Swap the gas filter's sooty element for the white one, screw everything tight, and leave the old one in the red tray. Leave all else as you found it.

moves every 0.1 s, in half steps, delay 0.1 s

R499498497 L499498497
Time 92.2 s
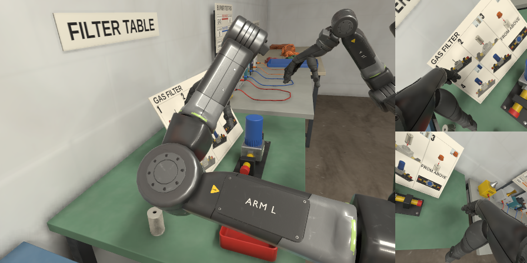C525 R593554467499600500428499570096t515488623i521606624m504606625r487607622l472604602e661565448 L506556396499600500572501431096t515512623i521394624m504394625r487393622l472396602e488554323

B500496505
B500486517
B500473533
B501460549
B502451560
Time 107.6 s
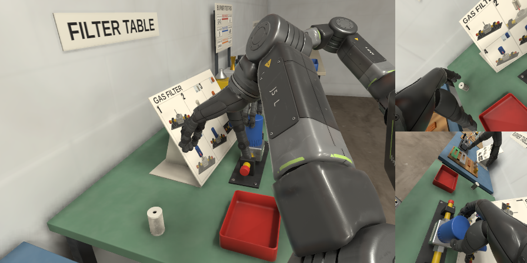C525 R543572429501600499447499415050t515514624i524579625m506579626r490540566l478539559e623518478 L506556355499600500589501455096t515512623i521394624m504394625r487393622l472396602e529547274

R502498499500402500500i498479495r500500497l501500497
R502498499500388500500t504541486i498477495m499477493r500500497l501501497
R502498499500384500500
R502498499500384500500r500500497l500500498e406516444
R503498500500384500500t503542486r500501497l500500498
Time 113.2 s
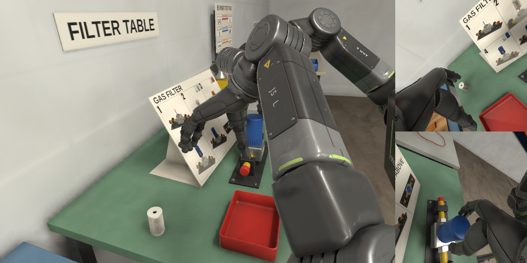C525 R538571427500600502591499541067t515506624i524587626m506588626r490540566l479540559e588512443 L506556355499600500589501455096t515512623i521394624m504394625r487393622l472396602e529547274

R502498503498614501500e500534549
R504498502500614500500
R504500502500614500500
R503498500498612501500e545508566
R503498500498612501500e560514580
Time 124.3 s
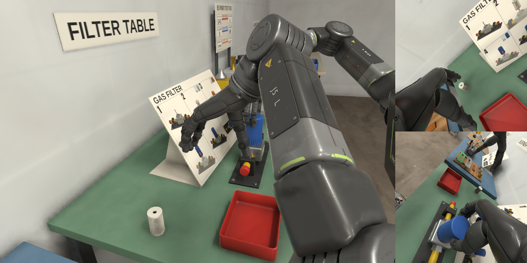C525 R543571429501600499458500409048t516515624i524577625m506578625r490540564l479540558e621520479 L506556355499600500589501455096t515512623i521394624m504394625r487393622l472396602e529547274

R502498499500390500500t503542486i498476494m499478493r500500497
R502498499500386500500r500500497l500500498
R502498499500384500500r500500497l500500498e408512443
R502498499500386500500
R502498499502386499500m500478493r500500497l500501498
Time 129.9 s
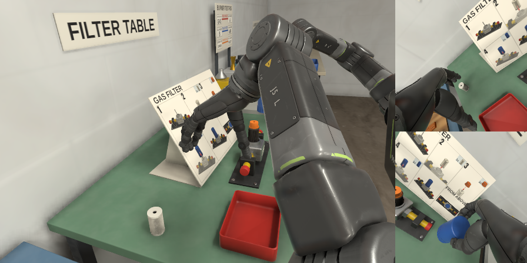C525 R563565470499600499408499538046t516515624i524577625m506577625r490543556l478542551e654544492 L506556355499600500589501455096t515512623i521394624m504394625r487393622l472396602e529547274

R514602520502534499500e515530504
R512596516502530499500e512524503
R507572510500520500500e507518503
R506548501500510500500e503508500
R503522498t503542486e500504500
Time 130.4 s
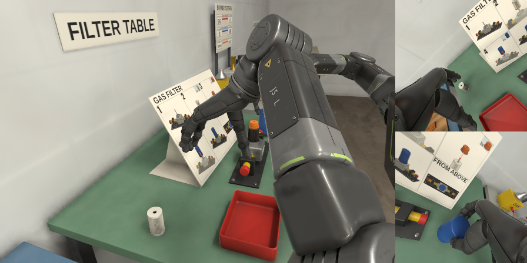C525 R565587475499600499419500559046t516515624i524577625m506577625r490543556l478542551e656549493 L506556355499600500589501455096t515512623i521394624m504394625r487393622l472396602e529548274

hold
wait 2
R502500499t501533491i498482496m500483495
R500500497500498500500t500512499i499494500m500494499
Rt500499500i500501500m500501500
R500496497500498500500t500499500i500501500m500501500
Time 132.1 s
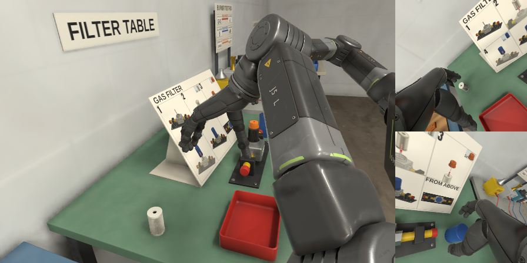C525 R557570460499600500449500586073t515502625i524591626m506591626r490540562l478540558e631529486 L506556355499600500589501455096t515512623i521394624m504394625r487393622l472396602e529548274

R478472445500540500500r500500502e432426443
R477476447500542500500e441422434
R477482447500542500500r500501501e443432430
R475484444500542500500r500501501e440438423
R471490439500540500500e435452423
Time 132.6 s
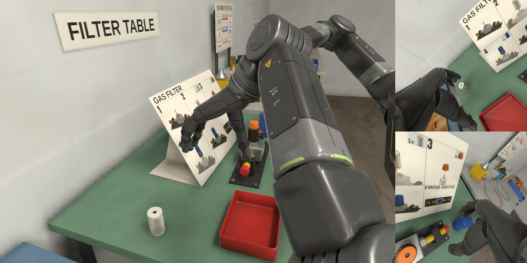C525 R551565447499600500480500598073t515503625i524591626m506590626r490539565l478539559e618514474 L506556355499600500589501455096t515512623i521394624m504394625r487393622l472396602e529547274

R469494436500540500500e433460417
R470500438500540500500e438468417
R473502441500540500500e443482423
R476502446500536500500e446494435
R480502455500530500500
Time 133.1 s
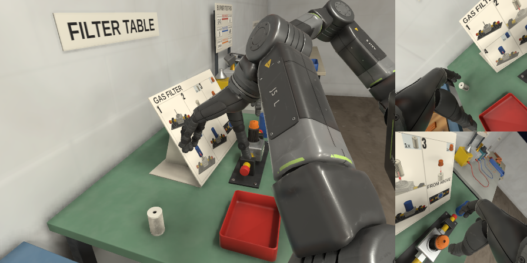C525 R542564432499600501516499599073t515503625i524591626m506590626r490540566l478539559e603504453 L506556355499600500589501455096t515512623i521394624m504394625r487393622l472396602e529547274

R490500473498518501500
hold
R504498502
hold
hold
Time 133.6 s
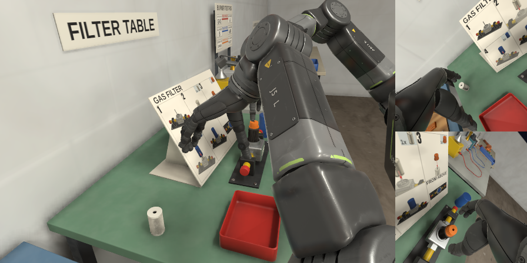C525 R539565426500600501529500596073t515503625i524591626m506590626r490540566l478539559e597505446 L506556355499600500589501455096t515512623i521394624m504394625r487393622l472396602e529547274

hold
R503520500t500502500i500498500m500497500
R504540502t500507500i500493500m500492500
R505546504t500511500i500489500m500488500
R504536502500506500500t500511500i500489500m500488500
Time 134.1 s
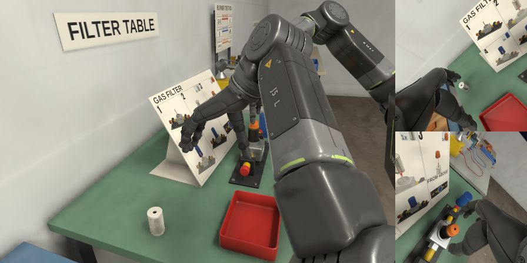C525 R539570426499600501529500596064t515507625i524586626m506585626r490540566l478539559e595507448 L506556355499600500589501455096t515512623i521394624m504394625r487393622l472396602e529547274

R503520500500536500500t500510500i500491500m500495500
R503508500500566500500t500503500m500496500e473512475
R503500500500584500500t500502500
R503498500500588500500i500498499m500497499
R503498500500588500500t500509499i499494499m500495499r500500498l501500499
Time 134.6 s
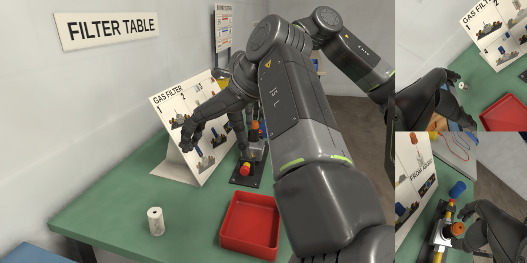C525 R539574426500600501563500578044t515517625i524576626m506576626r490540566l478539559e591509444 L506556355499600500589501455096t515512623i521394624m504394625r487393622l472396602e529548274

R503498500500582500500t500502500i500499500m500499500r500500501l501500500
R503498500500552500500i500501501r500500501
Rm500502500l500500501
R504498499500502500500
R504498499
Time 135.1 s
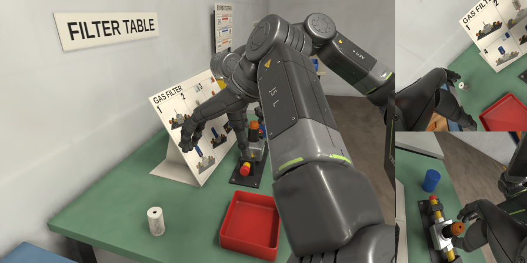C525 R538574428501600501594499534040t515519625i524574626m506574625r490540566l479539559e587513444 L506556355499600500589501455096t515512623i521394624m504394625r487393622l472396602e529547274

hold
Rt500506500i500493500m500496501
R502498503
Rt500506499i500493499m500495500
R502498503500498500500t500505500i500493500m500494500
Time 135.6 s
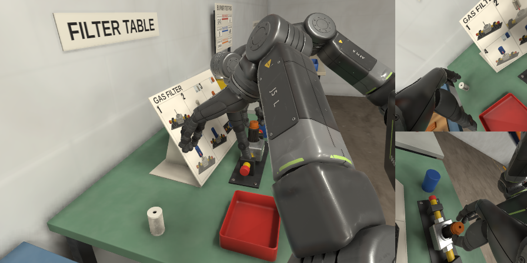C525 R539574428501600501594499534031t515524625i524568626m506571626r490540566l479539560e587513444 L506556355499600500589501455096t515512623i521394624m504394625r487393622l472396602e529547274

R503498500t500504500i500494500m500494500
R503498500500496500500t500503500i500495500m500495500
R503498500500494500500t499500500i500498500m500494500
R503498500500492500500t500499500m500494500
R503498500501484502500t500501499i499497499m500499499e503492493
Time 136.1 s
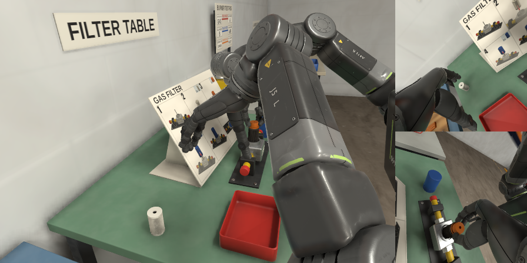C525 R539574428501600501593499537022t515527625i524564626m506564626r490540566l479539560e587513444 L506556355499600500589501455096t515512623i521394624m504394625r487393622l472396602e529547274

R502498499500472503500t500509498i499494498m500498498r500500499l500500499
R502498499498448501500t501516496i499491497m500495497r500500497l500500497
R501498502500418500500t501518495i498489497m500492497l501500497
R501498502500398500500r500500497e527480513
R503496500500390500500r500500497l501501498
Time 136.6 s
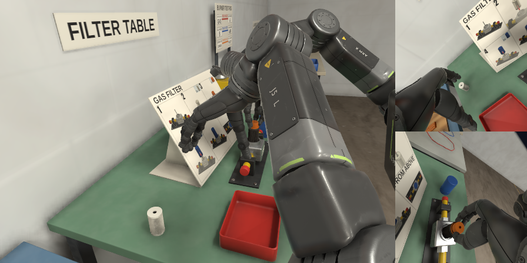C525 R539574427500600501567499574019t515529624i524563626m506564625r490540564l479539557e589511444 L506556355499600500589501455096t515512623i521394624m504394625r487393622l472396602e529547274

R503498500500390500500m500491496l500500498
R501498502500388500500i499489496r500500497l500500498e549488548
R501496502498390501500i499488496r500500497l500500498
R502496499498390501500
R502496499500392500500i498490497m500493497r500501497l500501498e564516575
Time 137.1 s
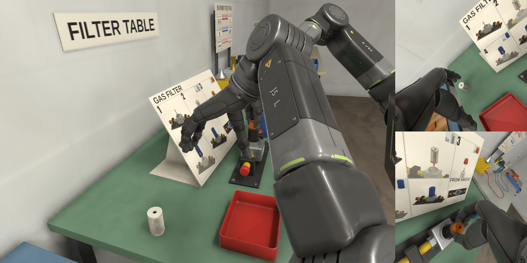C525 R541574425499600500467500594018t515529624i525562626m506563625r491540559l479540554e603508458 L506556355499600500589501455096t515512623i521394624m504394625r487393622l472396602e529547274

R502496499500390500500
R502496499500390500500
R502496499498390501500r499501499l500501499e569558583
R503496498498390501500
R503498498498392501500
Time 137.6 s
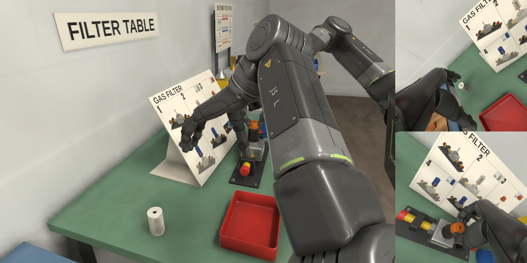C525 R543574426500600499407500536019t515529624i524562626m506563625r490541557l479541552e616516474 L506556355499600500589501455096t515512623i521394624m504394625r487393622l472396602e529548274

R503498498500396500500r500501499l500501499e538564549
R503498498500398500500
R503498498500410503500e497574530
R502498499498444501500
hold
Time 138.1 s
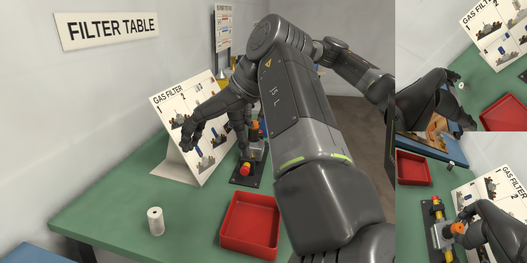C525 R543574428500600499411499454019t515529624i524562626m506563625r490542556l478542551e624533486 L506556355499600500589501455096t515512623i521394624m504394625r487393622l472396602e529547274

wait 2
Rt503516496r500501500
Rt501508498i499495499m500497499
R502498499500502500500t500499500i500501500m500501500r500499500
R503498500500506500500r500499500
R503498500500514500500t500499500i500502500m500502500
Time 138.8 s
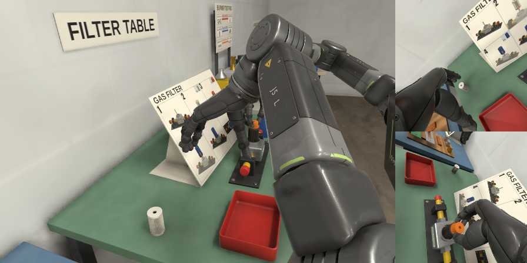C525 R543574428500600499413499451021t515527624i525563626m506564625r490542556l478542551e623536487 L506556355499600500589501455096t515512623i521394624m504394625r487393622l472396602e529547274

R503498500500532500500t500498500i500502500m500502500
R502498499501554502500t500497500i500503500m500503500
R503498498503576500500t500492500i500511499m500508500r500498502l500499501
R503498498502592499500t500494500i499509499m500508500r500499506l501498505
R502498499500604500500r500499505l500498504
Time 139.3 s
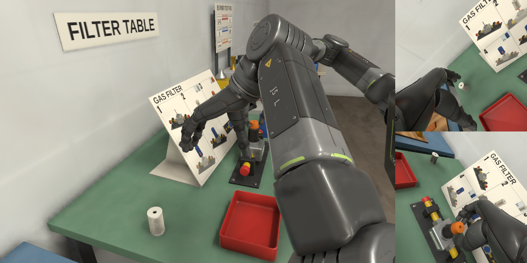C525 R543574427500600499400500492033t515522624i525571626m506570625r490541557l478542551e623531485 L506556355499600500589501455096t515512623i521394624m504394625r487393622l472396602e529547274

R500496500500612500500i499501500r500500504l501498506e443432440
R502496499500616500500r500500502
R503496500503618500500r500500502l501499504
R503500500502616499500r500500502l500500502e424456414
R503500500502616499500r500500502e430460410
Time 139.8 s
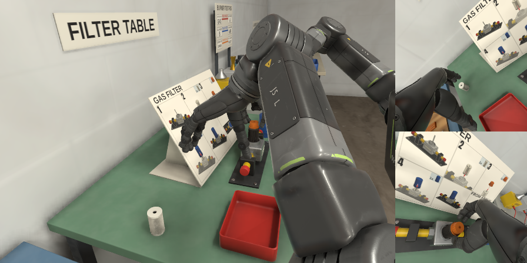C525 R542574426499600500438499579039t515520624i523574625m506574625r490540563l479539559e609516471 L506556355499600500589501455096t515512623i521394624m504394625r487393622l472396602e529547274

R502498499502616499500r500500502e443458406
R503498498502618499500r500500502e452458399
R502496499500616500500e457476415
R502498499500616500500
R501498502500616500500
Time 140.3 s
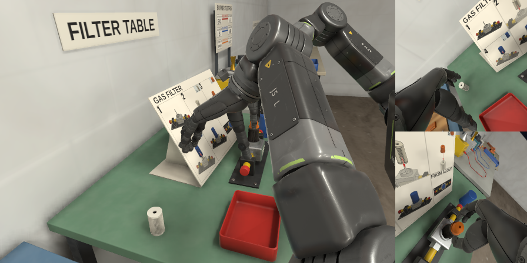C525 R539574426499600501535499594039t515520624i523574625m506574625r490540566l479539559e595507448 L506556355499600500589501455096t515512623i521394624m504394625r487393622l472396602e529547274

R502500503499614498500
R502498503500616500500
R504498502500616500500
R506498501500614500500
R504498502498614501500e502532548
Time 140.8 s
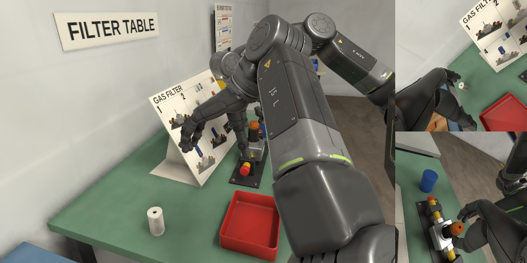C525 R539574428501600501598499520039t515520624i523574625m506574625r490540566l479539559e587513444 L506556355499600500589501455096t515512623i521394624m504394625r487393622l472396602e529547274

R504498502498616501500
R504500502498616501500
R504498502500616500500e551510572
R503498500500616500500e564516582
R503498500498614501500e575518584
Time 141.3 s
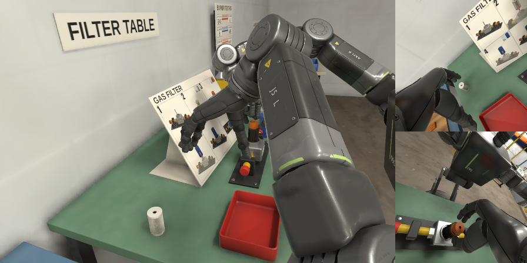C525 R540574430502600501569499427039t515520624i523574625m506574625r490540566l479539559e593517458 L506556355499600500589501455096t515512623i521394624m504394625r487393622l472396602e529547274

R503496500500616503500e588506575
R503496500500616503500e594498563
R504496499500616503500e596496552
R504498499500612503500e590496539
R502496499500612503500
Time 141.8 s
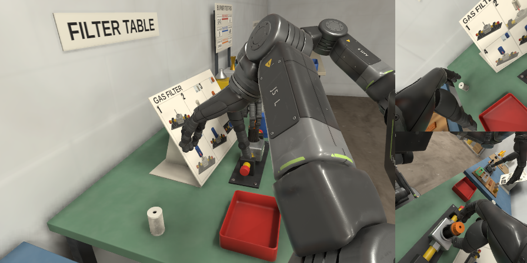C525 R542574430502600499475500403039t515520624i523574625m506574625r490540566l479539559e614518475 L506556355499600500589501455096t515512623i521394624m504394625r487393622l472396602e529547274

R502494499500584503500
R503494498501542504500
hold
hold
hold
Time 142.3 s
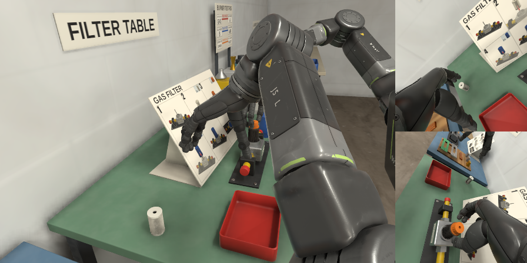C525 R543574429500600499433499426039t515520624i523574625m506574625r490540566l479539559e626512475 L506556355499600500589501455096t515512623i521394624m504394625r487393622l472396602e529547274

R502498499t500503500i500497500m500497500e496510508
R502498499500498500500t500505500i500495500m500495500e494514509
Ri500495500m500495500e494516509
R502500499500498500500t500504500i500495500m500495500
R503498500500498500500t500504500i500495500m500495500
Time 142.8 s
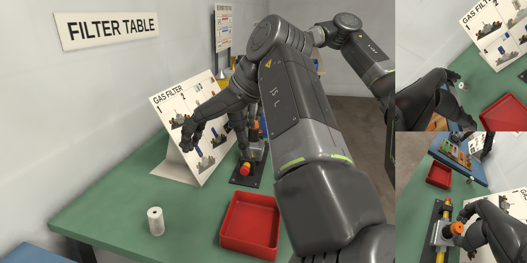C525 R543574429500600499434499425029t515524624i523568625m506568625r490540566l479539559e626515477 L506556355499600500589501455096t515512623i521394624m504394625r487393622l472396602e529548274

R504498499500496500500t500504500i500495500m500495500
R504498499500494500500t500504500i500495500m500495500
R502498499500488500500t500504500i500499500m500498500
R502498499500478500500t501503499i500498499m500498499
R502498499500462500500t501509498i499495499m500496498r500500498l500500498
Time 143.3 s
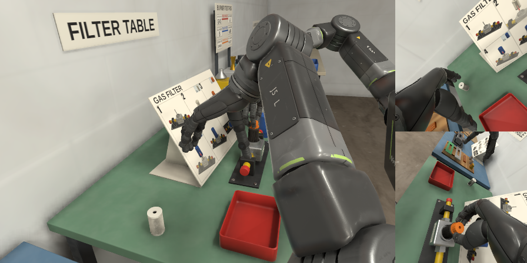C525 R543574429500600499439499421022t515527625i524565626m506564626r490540566l479539559e625516477 L506556355499600500589501455096t515512623i521394624m504394625r487393622l472396602e529548274

R502498499500430500500t501515496i499492498m500493497r500500497l501500497
R502498499500400500500t500511497i499494498m500495498
R502500499500384500500t500512497i499493498m500493498r500500497l501501497
R502498499500382500500t500513496r500500497
R503498498500384500500t499515496i499492498m500492497l500500498e403516447
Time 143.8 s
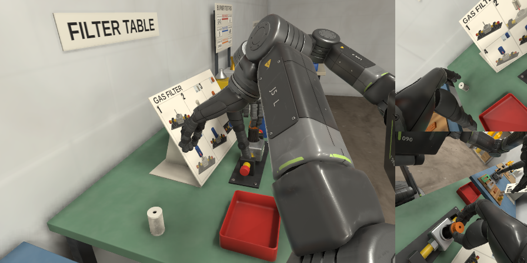C525 R542574430501600499508499400019t516529624i524564625m506563625r491540562l479540556e610526477 L506556355499600500589501455096t515512623i521394624m504394625r487393622l472396602e529548274

R502498499500384500500t499516495i499491497r500500497l500500498
R502498499502382499500m499492497l500500498
R503500500502382499500r499501497l500501498e427506432
R502500499503390500500l500501498e451470424
R503498498503396500500e474428408
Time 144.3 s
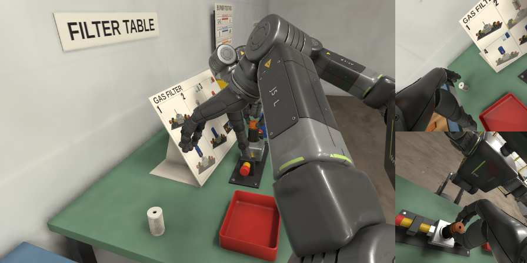C525 R539574429501600499589499455019t516529624i524563625m506563625r490541558l479540553e589529463 L506556355499600500589501455096t515512623i521394624m504394625r487393622l472396602e529547274

R503498498503396500500r500501499l500501499e489418405
R503498500503388500500e498436425
R503500500501384502500
R504500502501384502500r500501499e513474488
R504500502501382502500
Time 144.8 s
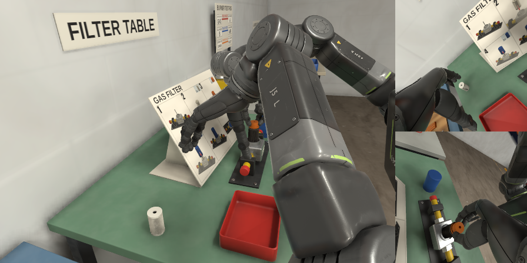C525 R539574427500600500583500555019t516529624i524563625m505562625r490542557l478541551e588514446 L506556355499600500589501455096t515512623i521394624m504394625r487393622l472396602e529547274

R503500500501382502500
R503498500501382502500e538480529
R503498500501382502500
R503498500501382502500
R502500503500382503500t498516495r500501499e562502566
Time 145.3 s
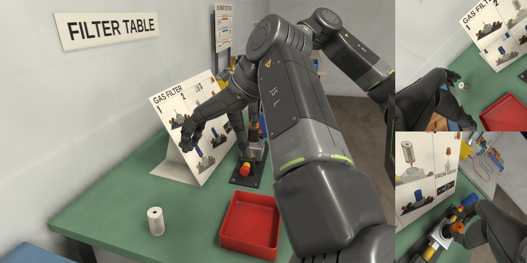C525 R540574425500600501506499600018t516529624i524563625m505562625r490542556l478541551e595510452 L506556355499600500589501455096t515512623i521394624m504394625r487393622l472396602e529547274

R502498503500382503500
R503498500500380503500
R503498500500380503500e576544589
R503500500498380501500
R503498500498384501500
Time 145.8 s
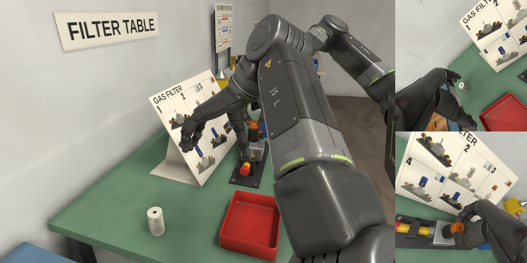C525 R542574426500600500418500557019t515529624i524563625m505563625r490543556l478541551e611515471 L506556355499600500589501455096t515512623i521394624m504394625r487393622l472396602e529547274

R503498500500388503500e561568565
R503498500498392504500
R502498499497398502500
R500500500498406501500e503576532
R500500500500438503500
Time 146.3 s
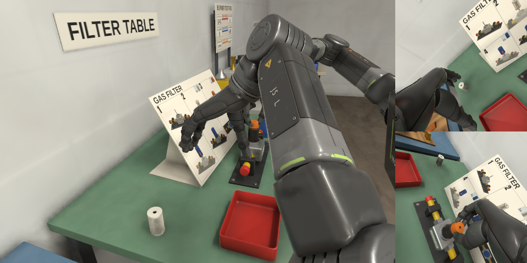C525 R543574428501600499408501461019t515529624i524563625m505563625r490543556l478541551e623535487 L506556355499600500589501455096t515512623i521394624m504394625r487393622l472396602e529547274

R500498500500474503500
R502498499
R500498500498500501500
hold
hold
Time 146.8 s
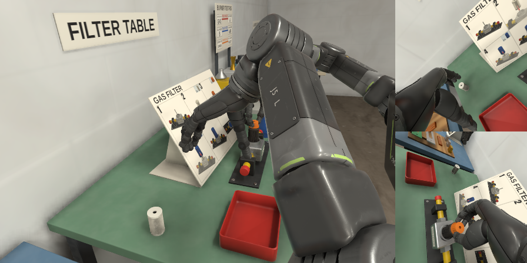C525 R543574428500600499413500450019t515529624i524563625m505562625r490543556l478541551e622538488 L506556355499600500589501455096t515512623i521394624m504394625r487393622l472396602e529548274

R503500500t499508498i499496499m501496499
R503500500500502500500t499500500i500499500m500499500
R502500499500506500500t500499500i500501500m500501500
R502500499500514500500t500498500i500502500m499502500
R502500499500534500500t500498500i500503500m500503500
R502500499500554500500t500498500i500503500m500503500
R503498498500576500500t500493500i500508500m500509500r500498504l500499502
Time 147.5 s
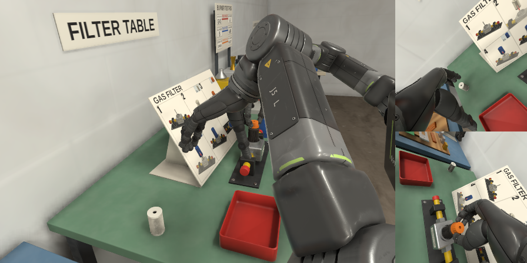C525 R543574428500600499408500460024t515526624i524565625m505565625r490543556l478541551e623537487 L506556355499600500589501455096t515512623i521394624m504394625r487393622l472396602e529548274

R503496498501592502500m501508500l500498505
R502496499501604502500r500498507l500499504
R500498500500612500500e440432440
R502498499502614499500r500499504l500500502
R502496499502616499500r500500502
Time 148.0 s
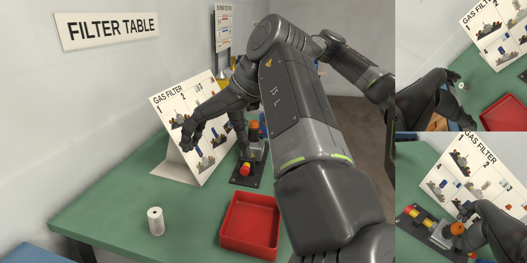C525 R543574426499600499408500538039t514520624i524573625m506574625r490540562l478540555e615525479 L506556355499600500589501455096t515512623i521394624m504394625r487393622l472396602e529547274

R502498499502618499500r500500502e422454415
R502500499502616499500r500500502l501500502e437442402
R503498498502616499500e450438393
R503496498502616499500e455456402
R503496500500618500500l500500501e454484422
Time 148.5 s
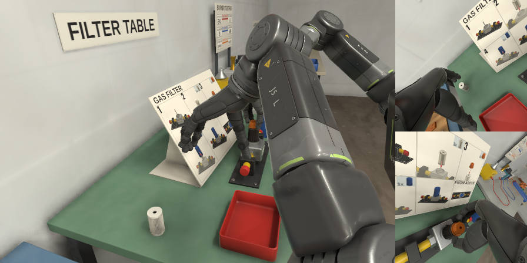C525 R540574425499600500484500599039t514519624i524573625m506574625r490540566l479540558e599510457 L506556355499600500589501455096t515512623i521394624m504394625r487393622l472396602e529547274

R501498502500616500500l500499501
R502500503500616500500
R504500502500614500500e464524477
R504498502500614500500
R503498500500614500500
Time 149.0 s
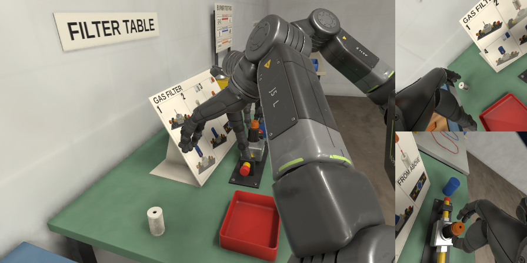C525 R539574427500600501576499565039t514519624i524573625m506574625r490540566l479539559e589511444 L506556355499600500589501455096t515512623i521394624m504394625r487393622l472396602e529547274

R503498500500614500500e490530527
R503500500498614501500e502534550
R504500502498616501500
R504500502498616501500
R504498502500614500500e548508567
